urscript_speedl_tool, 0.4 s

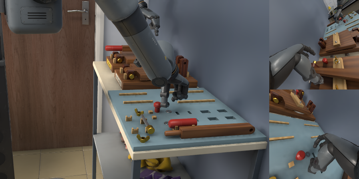R 149 399 966, 3 100 3, 65 -4 76, 23, tips 17 19 108, 26 71 109, 6 44 75, -13 40 67. L 98 268 1583, 15 98 -14, -72 21 66, 56, tips 17 3 124, 28 -95 125, 6 -44 75, -13 -41 66. Base. Camera 1246, 2 34 94, 100 -6 0

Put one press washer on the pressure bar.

speedl(in_tool([0.011, 0.008, 0.004, 0.11, 0.01, -0.05]), a=5) # right
rq_move(202) # right
set_thumb([0.001, -0.007, 0.001]) # right
set_index([0.001, -0.006, 0.002]) # right
set_middle([0.000, -0.002, 0.000]) # right
set_ring([0.001, -0.003, 0.001]) # right
speedl(in_tool([0.000, 0.000, 0.000, 0.00, 0.00, 0.00]), a=5) # left
rq_move(107) # left
set_thumb([0.000, 0.000, 0.000]) # left
set_index([0.000, 0.000, 0.000]) # left
set_middle([0.000, 0.000, 0.000]) # left
set_ring([0.000, 0.000, 0.000]) # left
set_base([0.000, 0.000, 0.000])
